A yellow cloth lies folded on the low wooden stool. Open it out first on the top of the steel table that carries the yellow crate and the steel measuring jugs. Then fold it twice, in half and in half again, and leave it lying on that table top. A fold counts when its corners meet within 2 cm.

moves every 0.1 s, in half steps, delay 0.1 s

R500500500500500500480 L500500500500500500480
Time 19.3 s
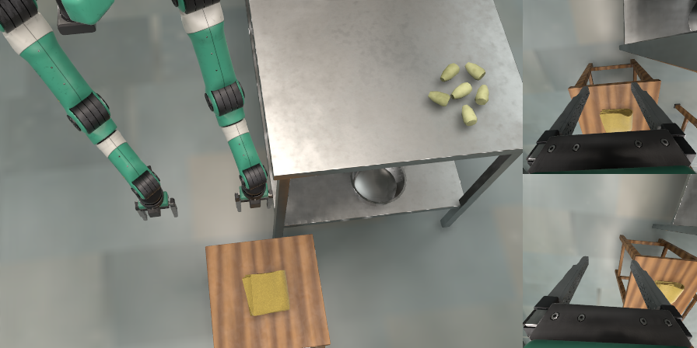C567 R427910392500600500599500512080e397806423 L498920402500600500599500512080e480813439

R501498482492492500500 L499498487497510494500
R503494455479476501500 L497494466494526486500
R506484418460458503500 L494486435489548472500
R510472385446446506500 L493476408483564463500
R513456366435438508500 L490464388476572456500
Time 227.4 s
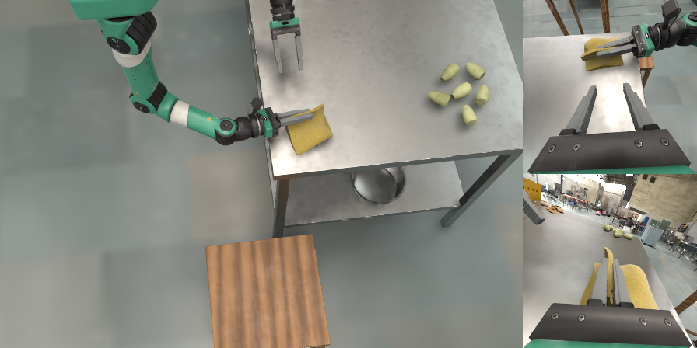C567 R539862454596509528529477407007e425845459 L525855485515563423402500481050e459830547

hold
hold
R500500503501504501500
hold
R499500504500506500500
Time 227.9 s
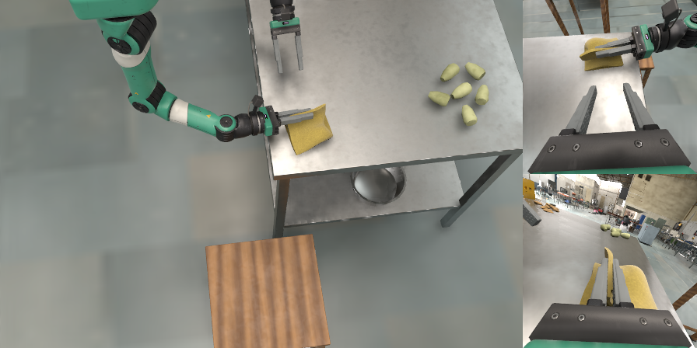C567 R540862454597510524526477406007e424844459 L525855485515562423402500481050e459830547

R499502504
hold
hold
R500500500
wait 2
R500500500500500500537
hold
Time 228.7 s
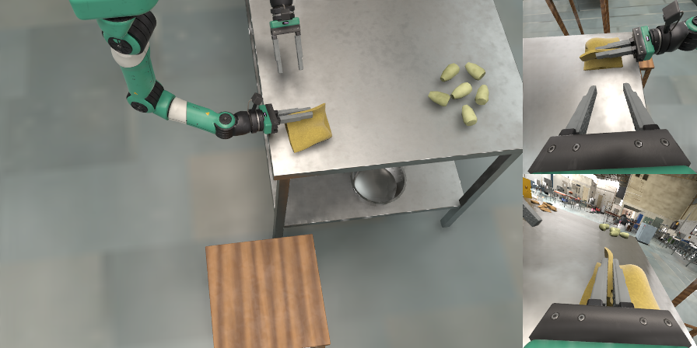C567 R540862455597510522524477406007e422844459 L525855485515562423402500481050e459830547

hold
hold
hold
hold
hold
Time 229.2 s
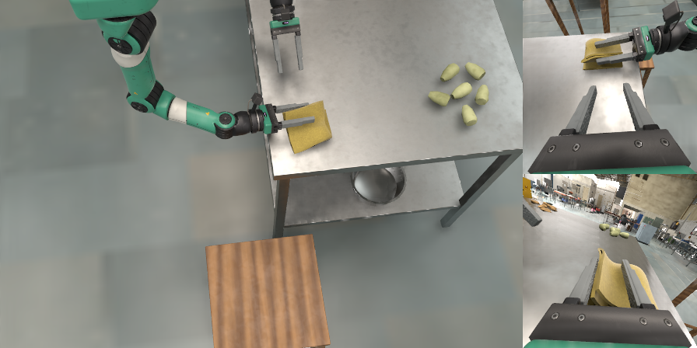C567 R540862455597510522524477406044e422844459 L525855485515562423402500481050e459830547

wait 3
R494476500500500500534
R489454500501500501500
R477444497503498508500
R470450496503494517500
R469462492503492528500
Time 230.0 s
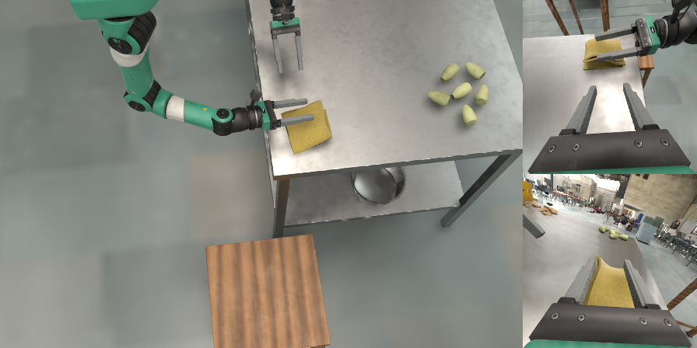C567 R537855455597512523525479406067e419844461 L525855485515562423402500481050e459830547

R470474490503492534500
R470484487504492538500
R467488487504492538500
R466488486504492538500
R467490487504492538500
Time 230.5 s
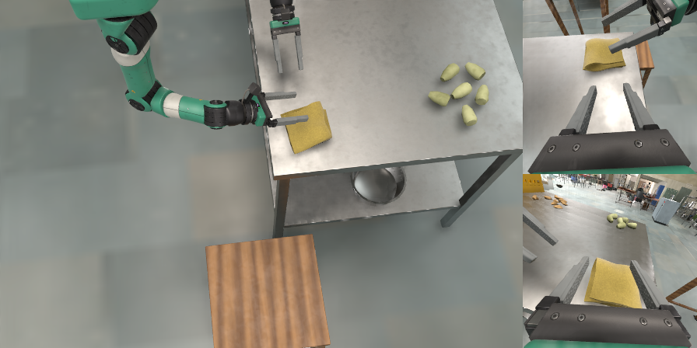C567 R530850453590534529535487407078e423844460 L525855485515562423402500481050e459830547

R472492492503492534500
R476494493503492528500
R483494494503494520500
R489496497501496513500
R494498500500498508500
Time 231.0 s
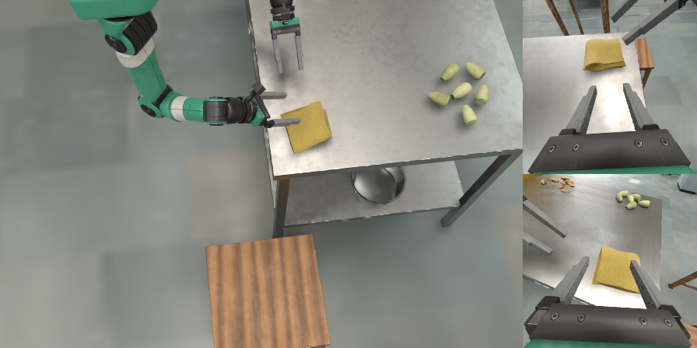C567 R524848450577553534541499409078e432844455 L525855485515562423402500481050e459830547

R497500500
hold
hold
hold
R496486499499500501500 L489484511500500500528
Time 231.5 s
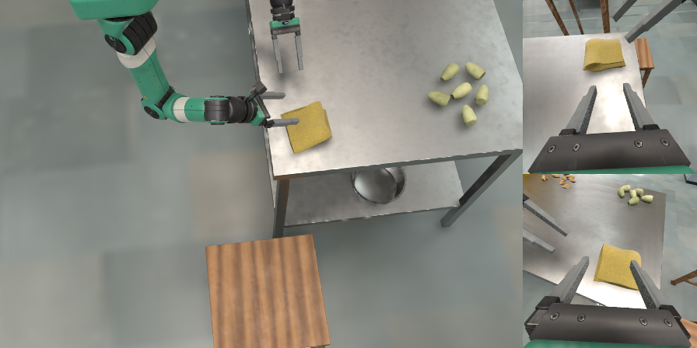C567 R523847450575556535542500409078e433844454 L525855485515562423402500481050e459830547

R492470494499500504500 L479466524
R484450490497500508500 L467448538
R483440489496498510500 L462438544
R483444489494498511500 L463440542
R486454492496500510500 L467450535
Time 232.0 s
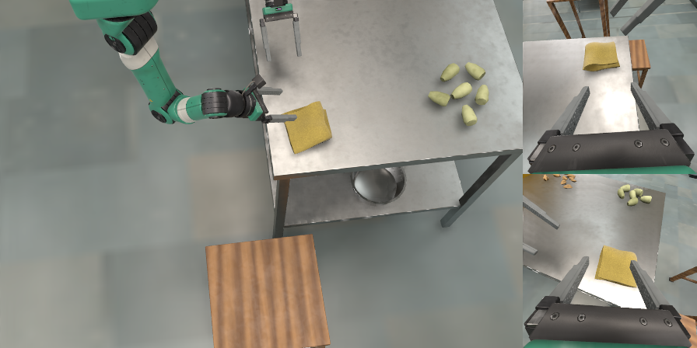C567 R521839448572560534542500409078e439843450 L519845492516562423402500480078e457832549

R490468493 L477464525
R493476496499500504500 L484476518
L490486510
L496494504
hold
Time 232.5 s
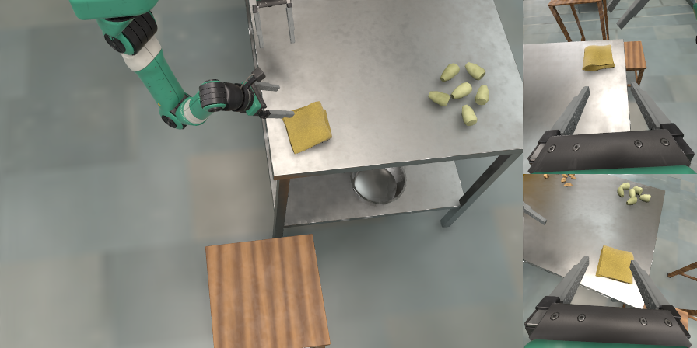C567 R519833447570564532542500409078e447841445 L515839496515562423402500481078e456832552

hold
hold
hold
hold
hold
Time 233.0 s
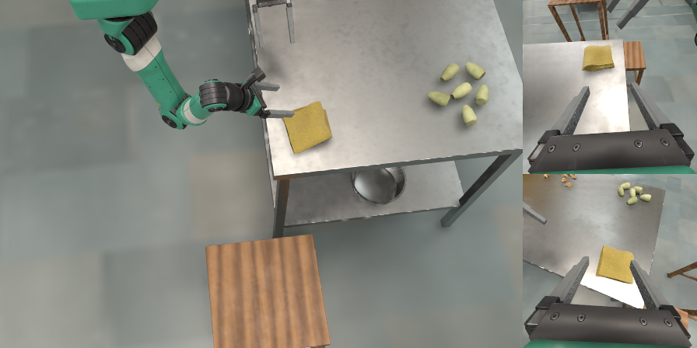C567 R519833447569564532542500409078e447841445 L515839496515562423402500481078e456832552

hold
hold
hold
hold
hold
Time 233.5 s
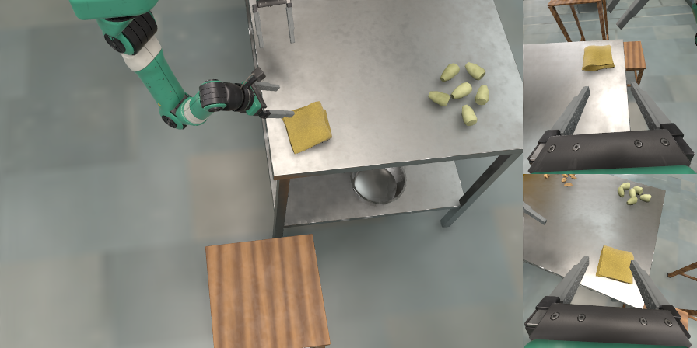C567 R519833447569564532542500409078e447841445 L515839496515562423402500481078e456832552

done
